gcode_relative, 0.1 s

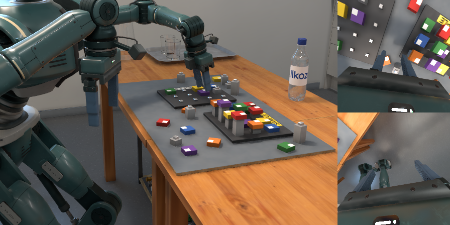R 355 -324 974, 0 0 -100, 0 -100 0, 110. L 480 306 845, 18 16 -97, 65 -76 0, 42. Base. Camera 678 -1183 1308, -20 92 -35, 98 21 0

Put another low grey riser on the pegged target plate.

T2 G91 G1 X-4.3 Y-25.6 Z-0.1 A-1.2 B0.9 C1.2 S42.1
